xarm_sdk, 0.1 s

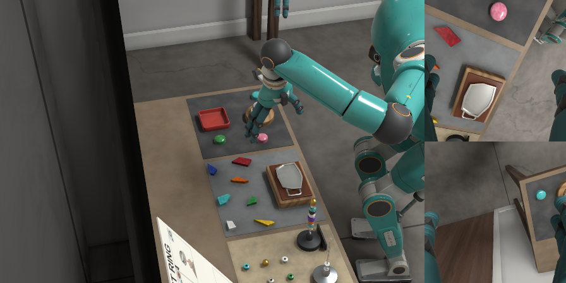R 439 -16 242, 0 0 -100, 0 100 0, 126, tips 0 -75 146, 12 74 147, -12 74 147. L 457 378 126, -4 -13 -99, -82 -56 11, 126, tips 0 75 145, 12 -74 147, -12 -74 147. Camera 535 1715 1305, 4 -73 -68, -100 -4 -2
right.set_servo_cartesian([439.4, -16.5, 242.3, -180.0, 0.0, 179.9])
right.set_gripper_position(850)
right.move_thumb(0.0, -74.9, 145.6)
right.move_index(11.5, 73.6, 146.7)
right.move_middle(-11.5, 73.6, 146.7)
left.set_servo_cartesian([457.4, 378.3, 125.7, 173.8, -4.9, -55.5])
left.set_gripper_position(850)
left.move_thumb(0.0, 75.1, 145.5)
left.move_index(11.5, -74.1, 146.5)
left.move_middle(-11.5, -74.1, 146.5)

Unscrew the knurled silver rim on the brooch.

right.set_servo_cartesian([439.4, -16.8, 242.5, -180.1, 0.0, 179.9])
left.set_servo_cartesian([476.2, 315.6, 116.7, 176.2, -6.3, -79.3])
